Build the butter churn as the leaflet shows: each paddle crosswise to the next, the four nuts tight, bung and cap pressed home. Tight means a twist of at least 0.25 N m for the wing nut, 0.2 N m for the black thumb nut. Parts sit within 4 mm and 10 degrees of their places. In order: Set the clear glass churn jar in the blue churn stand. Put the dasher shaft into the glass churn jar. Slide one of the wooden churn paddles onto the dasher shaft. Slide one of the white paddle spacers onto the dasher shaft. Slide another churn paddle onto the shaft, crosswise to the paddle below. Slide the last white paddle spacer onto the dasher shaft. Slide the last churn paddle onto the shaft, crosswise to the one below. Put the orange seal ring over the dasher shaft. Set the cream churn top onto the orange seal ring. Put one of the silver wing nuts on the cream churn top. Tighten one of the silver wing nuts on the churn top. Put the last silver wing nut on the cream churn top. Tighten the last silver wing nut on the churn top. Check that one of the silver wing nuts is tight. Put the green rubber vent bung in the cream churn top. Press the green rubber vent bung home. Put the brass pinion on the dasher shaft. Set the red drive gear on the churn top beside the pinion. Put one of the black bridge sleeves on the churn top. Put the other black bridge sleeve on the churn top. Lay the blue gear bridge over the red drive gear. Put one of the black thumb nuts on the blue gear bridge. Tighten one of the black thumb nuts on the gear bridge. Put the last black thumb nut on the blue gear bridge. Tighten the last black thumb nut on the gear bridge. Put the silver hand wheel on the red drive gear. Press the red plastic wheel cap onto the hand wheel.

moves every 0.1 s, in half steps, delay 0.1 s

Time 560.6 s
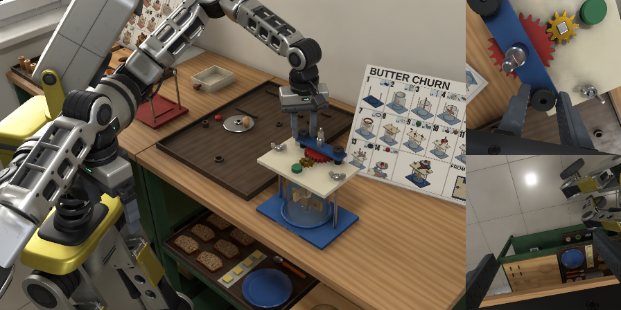C535 R437660437500600500429500570110e404633380 L531690538500600500400500494029e480615585

hold
L500500500500500500495
hold
L500500500500502500495
hold
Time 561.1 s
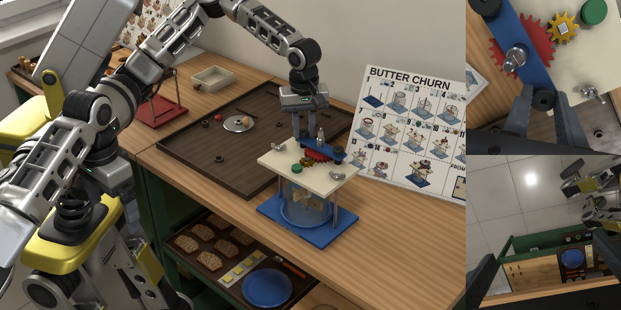C535 R437660437500600500429500570110e404633380 L531690538500600500400500494025e480615585

L500500500500500500500
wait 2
L500500500500512500500
L500502500500548500500
L500502500500580500500
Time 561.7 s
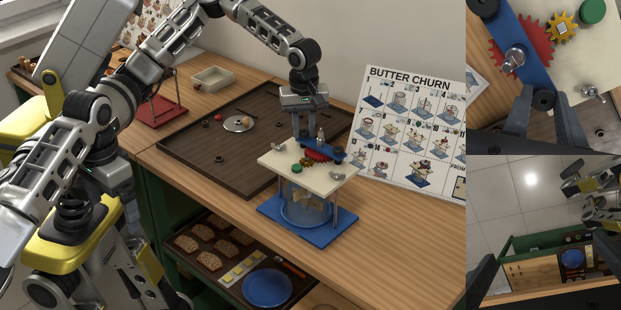C535 R437660437500600500429500570110e404633380 L531690538500600500400500503025e481616586

L500502500500592500500
L500502500500592500500
L500502500500592500500
L500502500500594500500
